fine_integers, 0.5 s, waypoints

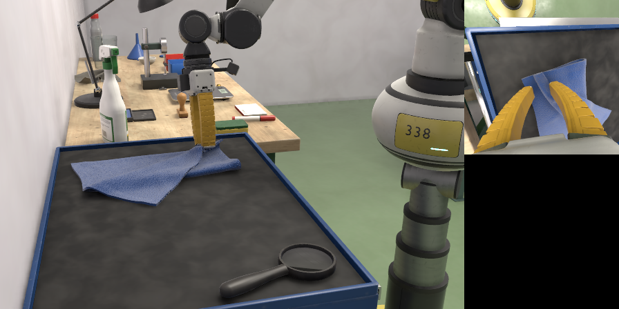R 452 -421 24, 16 19 -97, 63 74 25, 35. Camera 1374 212 421, -80 -49 -35, -52 86 0
45170,-42057,2428,10443,28449,3669,3480

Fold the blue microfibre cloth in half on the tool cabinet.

41966,-45885,3608,10451,28454,3676,3437
